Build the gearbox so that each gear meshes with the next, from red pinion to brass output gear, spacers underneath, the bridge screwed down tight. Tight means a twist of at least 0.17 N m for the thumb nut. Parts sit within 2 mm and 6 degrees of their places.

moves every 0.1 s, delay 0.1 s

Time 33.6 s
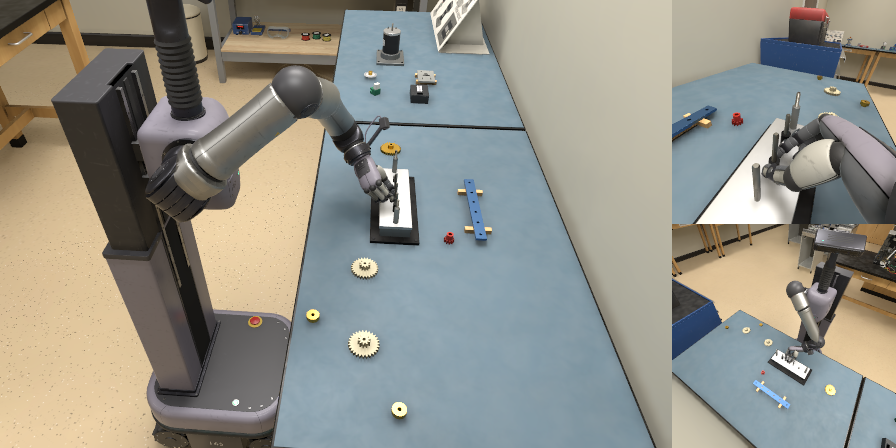C542 R535684474568573492491498400006t514525605i513551606m505537558r492535551e483607450

R499500501t499496499r500499503
Rr500499503
R496496501m500500502r500500502
R491490501t499500500
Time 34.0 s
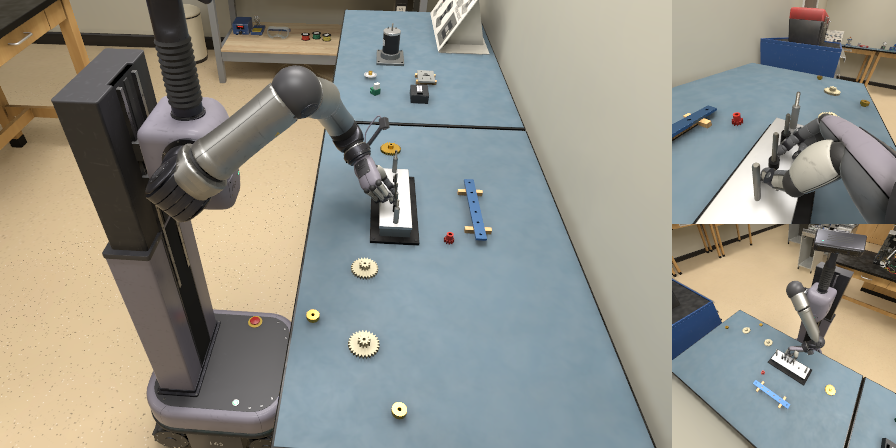C542 R534684474568573492491498400013t513521604i513555606m505537560r492534554e483607450

R486482501t499501501m500500502r500500501
R485474500t500502501
R491465496500499502500t500499500i500504499m500500501
R502457490500499504500
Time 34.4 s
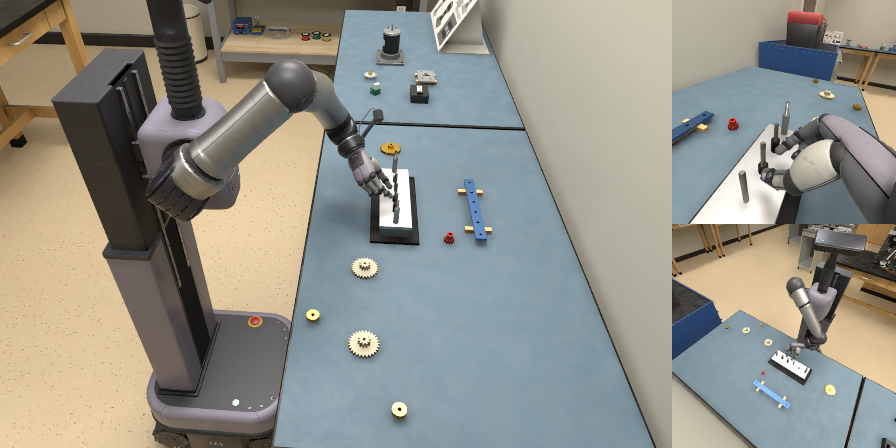C542 R530678474568573492491498400012t512521605i513555606m506537562r492534555e481604449

R516453482501498506500i500503500
R528455474501498508500
R539466468502497509500
R546483462501496511500
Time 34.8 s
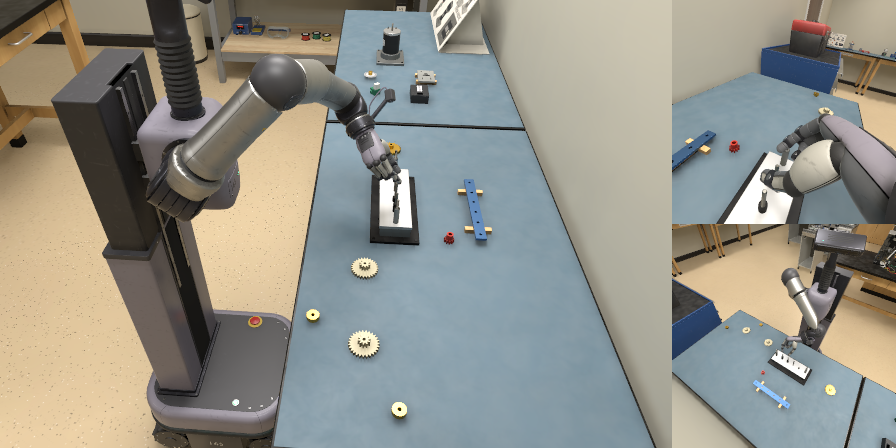C542 R536663468563578495494498400016t512520604i513559605m506537562r492534555e477597439

R547505462501496511500
R543526465501497510500
R534540472501497508500
R526546479501498506500
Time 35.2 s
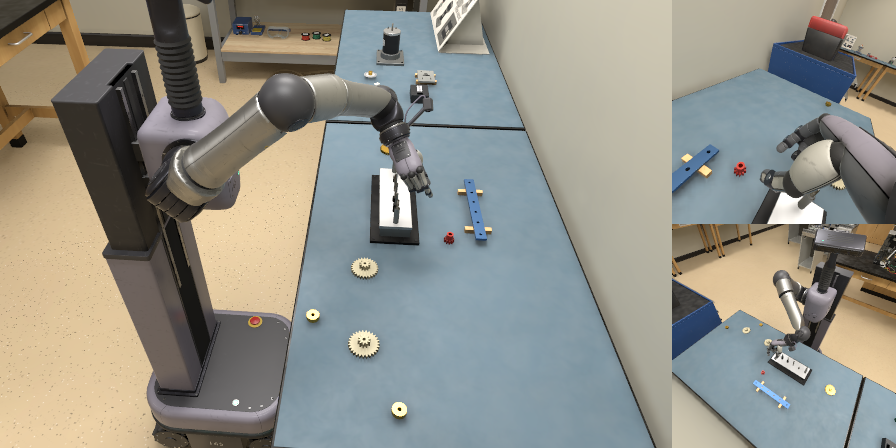C542 R551666456552585498498500400016t512520604i513559605m506537562r492534555e481601429

R518542486500498504500
R511532491
R506520495500499501500
R502510498
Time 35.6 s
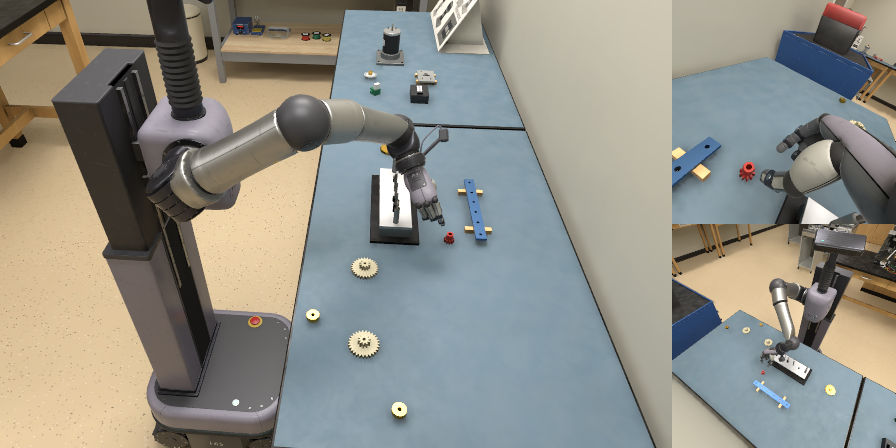C542 R557679451548588500500500400016t512520604i513559605m506537562r492534555e487609428

hold
hold
hold
hold
R503506500
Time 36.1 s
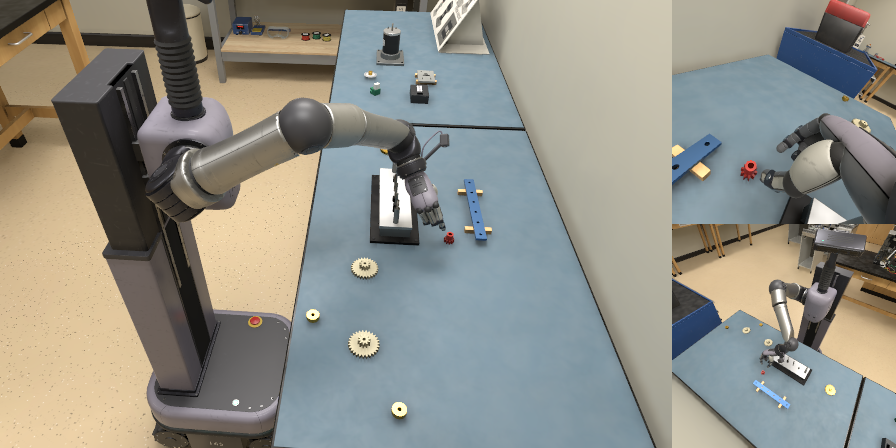C542 R558681450548588500500500400016t512520604i513559605m506537562r492534555e488611428

R507512501
R510517501
R510518501
R509516500
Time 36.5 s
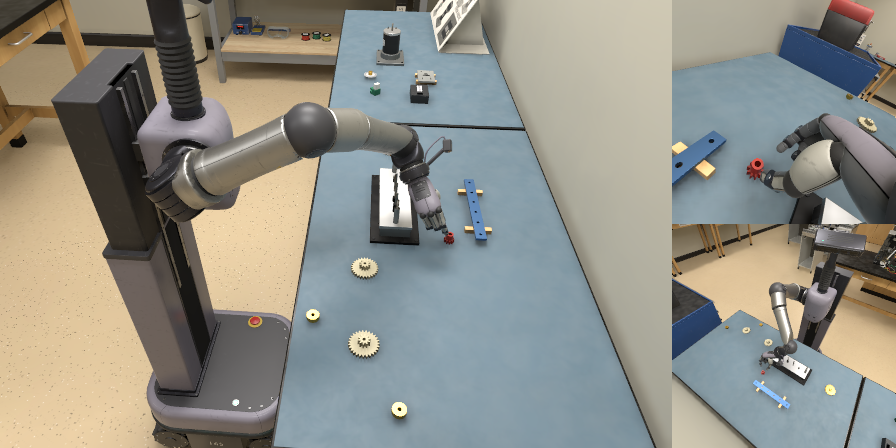C542 R560685450548588500500500400016t512520604i513559605m506537562r492534555e489613429

R507515501
R506513501
R506511501t500504500i500495500
R504507500t500505500i500494500
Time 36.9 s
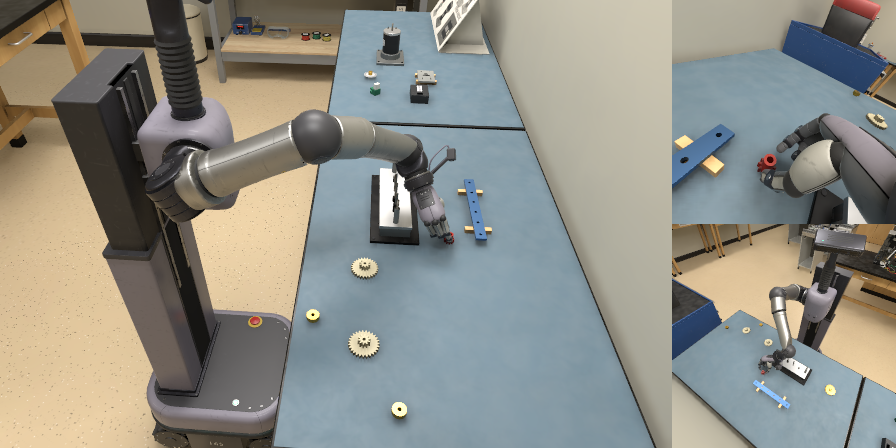C542 R563691450548588500500500400015t512520604i513559606m506537562r492534555e492617430

Rt500505500i500494500
Rt500504500i500494500
Rt500504500i500494500
Rt500504500i501494500
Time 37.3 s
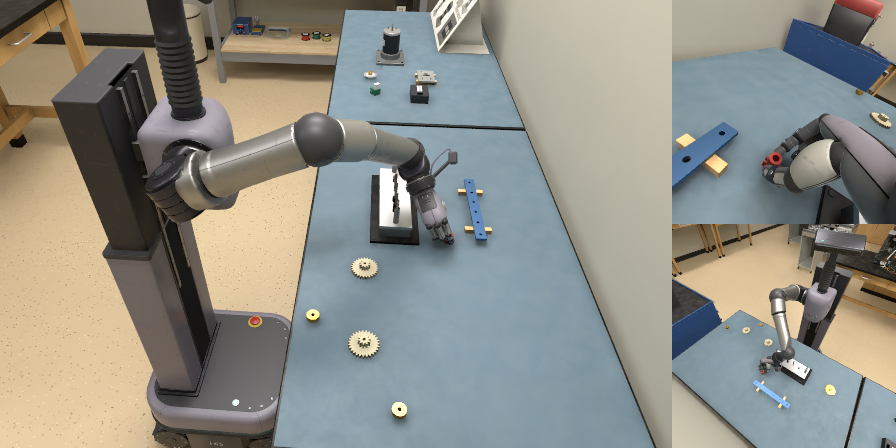C542 R564692450548588500500500400007t512525604i513552606m506537562r492534555e493619431

Rt500501500i500496499
Rt501505498i501493497m500500498r500500499
Rm500500497r500500497
Rt501509498i501493498
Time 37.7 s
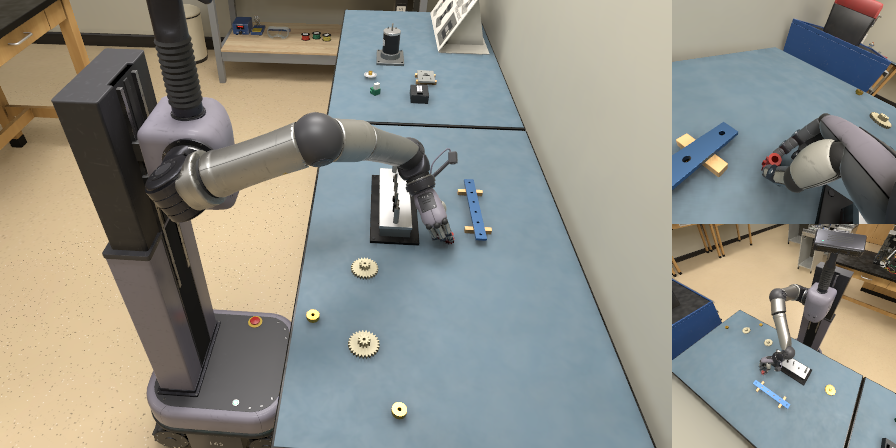C542 R564692450548588500500500400005t513525604i513548605m506537561r492534555e493619431

Ri501494499m500500497
R499495501t500507499r500500498
R499487501i501493498m500500497
R497478503
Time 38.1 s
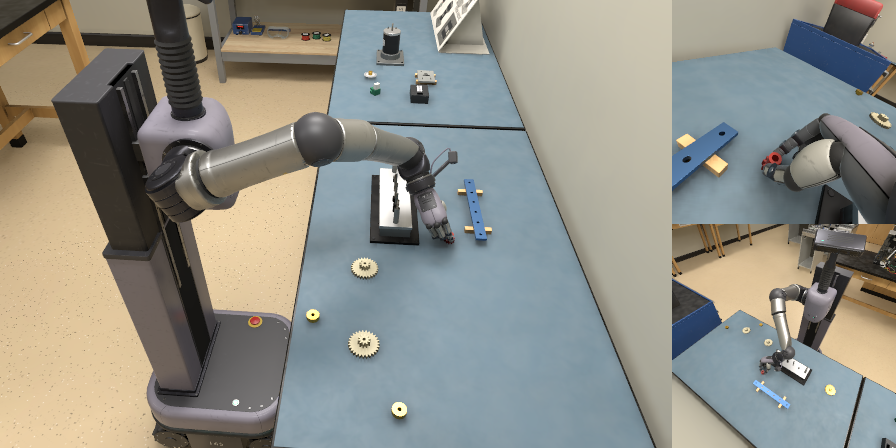C542 R564691450548588500500500400004t513527605i513549606m506537558r492534551e492619431

R494471508t500507498r500501499
R488467517500501500500
R482463528500502500500
R476461537500502500500
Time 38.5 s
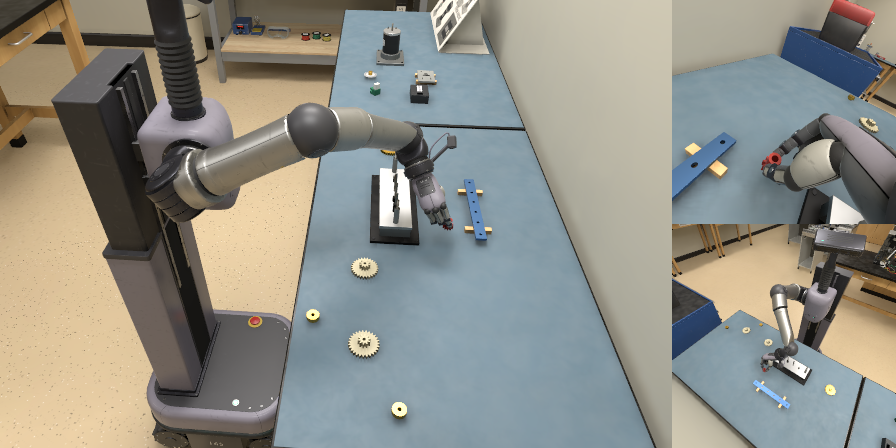C542 R561682453548588500499500400004t513526605i513549606m506537556r492535550e490615431

R472461542501503500500
R469465546501503501500
R467471549501503501500
R466480551501503501500
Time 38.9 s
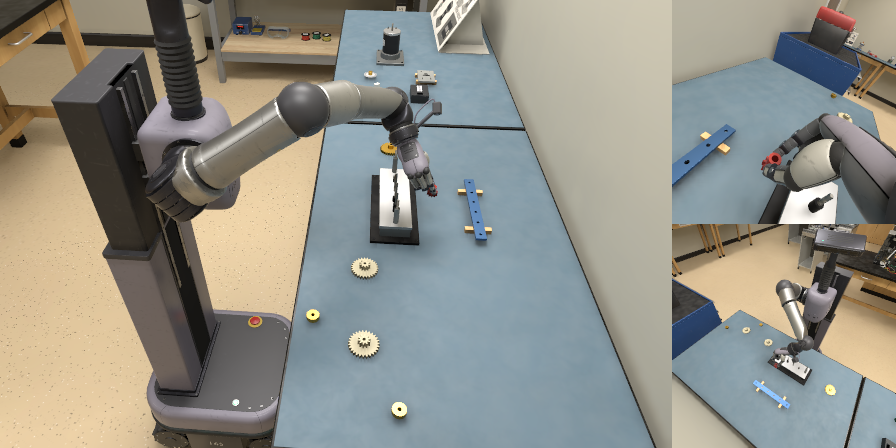C542 R552670467548588499496501400004t513526605i513549606m506537556r492535550e486608437

R465489553501503500500
R467498550501503500500
R471505544
R478511533501502500500
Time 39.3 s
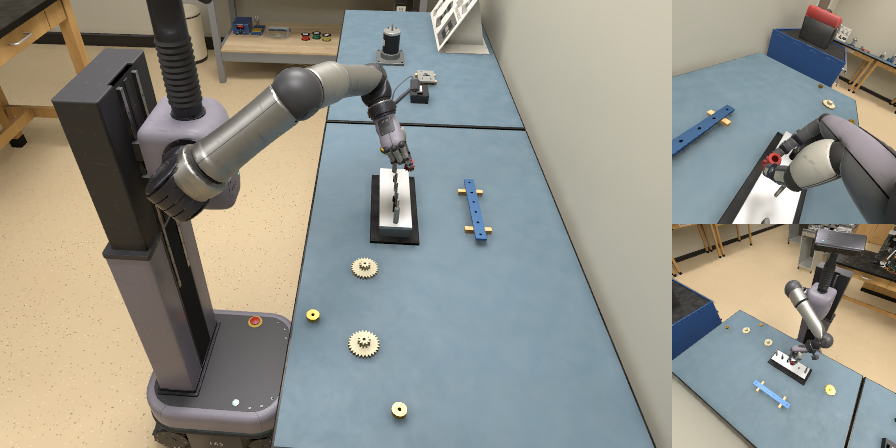C542 R541666485547588498493502400004t513526605i513549606m506537556r492535550e484607448

R485518521
R492521512
R496522505
R498517502
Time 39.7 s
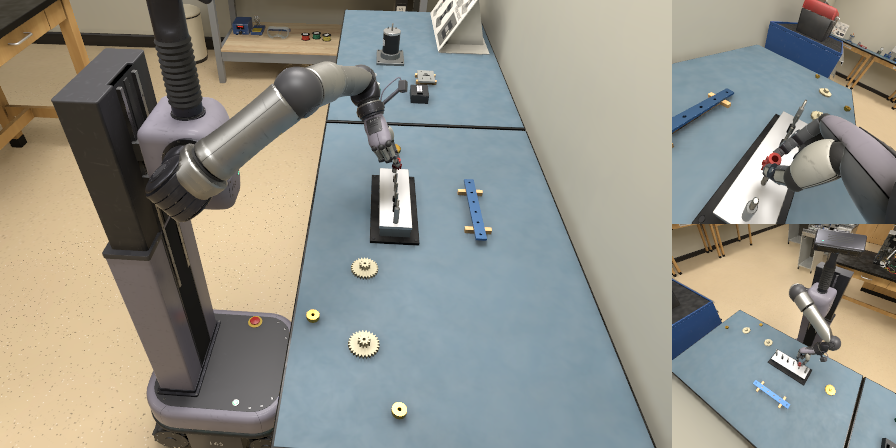C542 R536672492547588498491503400004t513526605i513549606m506537556r492535550e483610455

hold
hold
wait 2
R499501500498500500500
R499502500497500500500
